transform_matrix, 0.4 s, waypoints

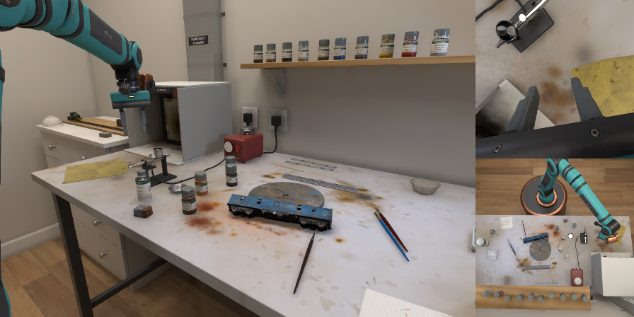R 793 -69 151, -1 -1 -100, -34 94 0, 44. Camera -163 -304 332, 95 -9 -29, -11 -99 -2
matrix: -0.941 -0.338 -0.010 0.793 -0.338 0.941 -0.005 -0.069 0.012 -0.002 -1.000 0.151; gripper: 0.044

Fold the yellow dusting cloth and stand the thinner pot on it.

matrix: -0.941 -0.339 -0.007 0.850 -0.339 0.941 -0.002 -0.020 0.007 0.001 -1.000 0.092
